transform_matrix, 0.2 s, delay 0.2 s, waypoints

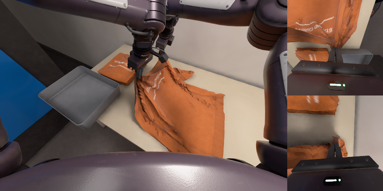R 694 -117 259, 40 -5 -91, 80 -46 38, 2. L 479 15 261, 7 12 -99, -81 58 1, 2. Base. Head 0 55. Camera 120 -7 604, 57 0 -82, 0 -100 -1
right matrix: 0.440 0.802 0.405 0.694 0.887 -0.459 -0.053 -0.117 0.144 0.382 -0.913 0.259; gripper: 0.002
left matrix: -0.578 -0.813 0.072 0.479 -0.804 0.583 0.118 0.015 -0.138 0.010 -0.990 0.261; gripper: 0.002
base: 0.000 0.000 0.000
head: -0.001 0.961

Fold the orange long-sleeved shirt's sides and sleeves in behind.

right matrix: 0.439 0.802 0.405 0.696 0.887 -0.459 -0.052 -0.115 0.144 0.382 -0.913 0.259; gripper: 0.000
left matrix: -0.579 -0.812 0.072 0.481 -0.803 0.583 0.119 0.017 -0.139 0.011 -0.990 0.260; gripper: 0.001
base: -0.005 -0.008 0.002
